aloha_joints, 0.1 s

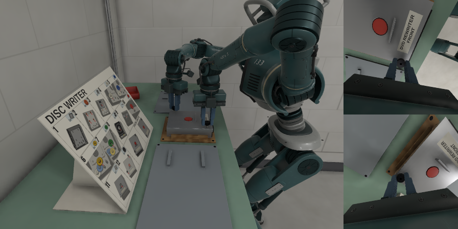R joints 100 0 -91 75 -80 92 -158, 452 75 66, 0 0 -100, -79 61 0, 20. L joints -28 138 34 134 121 -61 157, 318 203 66, 0 0 -100, -99 -10 0, 20. Torso joints 301. Base. Camera 385 914 448, 8 -89 -45, -100 -9 -1
[-0.481, 2.405, 0.597, 2.331, 2.107, -1.061, 2.740, 0.19, 1.743, -0.001, -1.586, 1.309, -1.401, 1.603, -2.750, 0.18, 0.301, 0.000, 0.000, 0.000]

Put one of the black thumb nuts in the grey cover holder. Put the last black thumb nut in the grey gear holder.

[-0.471, 2.399, 0.601, 2.327, 2.117, -1.075, 2.728, 0.10, 1.749, 0.000, -1.582, 1.307, -1.397, 1.608, -2.751, 0.10, 0.301, 0.000, 0.000, 0.000]
